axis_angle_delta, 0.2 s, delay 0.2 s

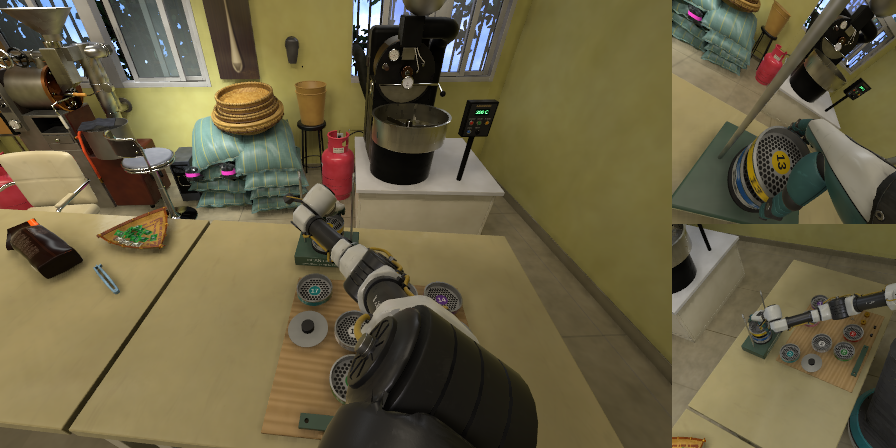R 415 -736 132, 1 -7 -100, 26 -96 7, 96, tips 15 -12 122, 21 114 119, 4 110 124, -13 105 122, -28 104 103. Base. Head -62 38. Camera 32 -83 748, 37 -69 -63, -88 -47 0

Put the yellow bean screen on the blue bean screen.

position: 0.0 0.2 -1.6; rotation: -0.22 -0.98 0.00 0.7; gripper: 9.4; thumb: -0.2 0.9 0.2; index: 0.0 -0.8 0.3; middle: 0.0 -1.0 0.2; ring: 0.0 -0.5 0.1; little: 0.0 0.0 0.0
base: 0.0 0.0 0.0
head: 0.1 -0.1
